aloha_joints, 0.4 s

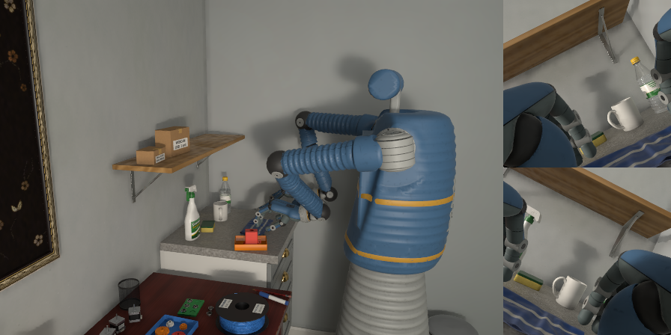R joints 98 23 -7 124 -31 103 -5, 575 -373 924, 65 13 -75, 75 0 66, 28, tips 26 48 198, 37 102 200, 7 102 200, -22 102 194. L joints 81 -15 45 99 8 103 -38, 587 -186 923, 66 -13 -74, -75 0 -66, 28, tips 27 -48 198, 37 -102 200, 7 -101 199, -22 -102 194. Torso joints 407. Camera 128 1709 1637, 26 -94 -21, -96 -27 0
[1.416, -0.255, 0.778, 1.722, 0.135, 1.804, -0.660, 0.18, 0.027, -0.048, 0.198, 0.037, -0.102, 0.200, 0.007, -0.101, 0.199, -0.022, -0.102, 0.194, 1.713, 0.409, -0.119, 2.157, -0.541, 1.799, -0.086, 0.18, 0.026, 0.048, 0.198, 0.037, 0.102, 0.200, 0.007, 0.102, 0.200, -0.022, 0.102, 0.194, 0.407]

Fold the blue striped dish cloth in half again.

[1.429, -0.263, 0.801, 1.784, 0.160, 1.858, -0.668, 0.18, 0.027, -0.048, 0.198, 0.037, -0.101, 0.200, 0.007, -0.102, 0.199, -0.022, -0.102, 0.194, 1.729, 0.432, -0.141, 2.220, -0.582, 1.835, -0.114, 0.18, 0.026, 0.047, 0.198, 0.037, 0.102, 0.200, 0.007, 0.102, 0.200, -0.022, 0.102, 0.194, 0.408]
